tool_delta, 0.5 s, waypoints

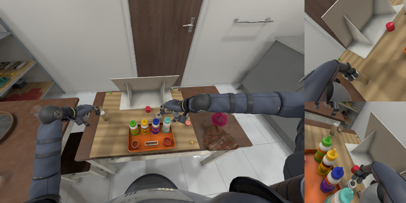R 89 523 325, -8 100 -2, -74 -5 67, 55, tips 15 12 125, 24 82 126, 6 82 126, -10 41 66, -21 40 58. L -335 551 324, 1 100 0, -31 0 -95, 59, tips 15 -10 124, 24 -84 125, 6 -84 125, -10 -41 67, -22 -39 60. Base. Camera 702, 0 77 64, 100 0 0

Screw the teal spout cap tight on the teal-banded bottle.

R492483511472537540515t500492500i500508500m500508500r500500500l500499501 L501500500500500500501t500500500i500500500m500500500r500500500l500500500 B500500500
